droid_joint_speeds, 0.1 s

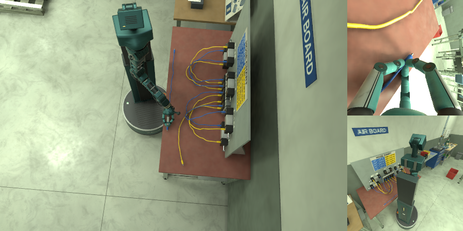R joints -32 -14 85 8 -28 89, 404 109 18, 73 -23 -64, 4 -92 38, 5, tips 0 -10 153, 9 5 152, -10 6 153. Torso joints 837. Base. Camera 973 -48 2122, -29 10 -95, 25 97 3

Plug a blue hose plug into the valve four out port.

[0.03, 0.00, -0.04, 0.05, 0.04, -0.07, 1.00, 0.000, -0.037, -0.006, -0.011, -0.007, 0.001, 0.014, -0.002, -0.006, 0.000, 0.000, 0.000, 0.00]
